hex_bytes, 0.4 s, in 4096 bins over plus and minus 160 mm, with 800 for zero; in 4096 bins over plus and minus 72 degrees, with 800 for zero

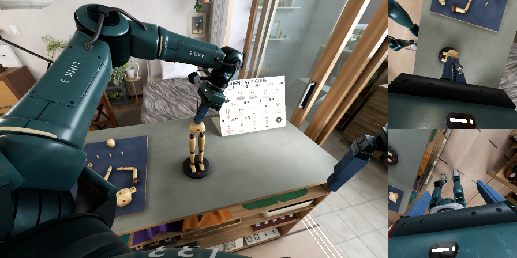R 268 207 99, 0 100 0, 85 0 -52, 110. L 14 301 435, -40 91 -9, -23 0 97, 4. Base. Head 31 38. Camera 570, 0 62 78, 100 0 0

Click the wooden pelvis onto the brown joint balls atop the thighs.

8008008008008008000007D17FB869800800800FFF800800800800800
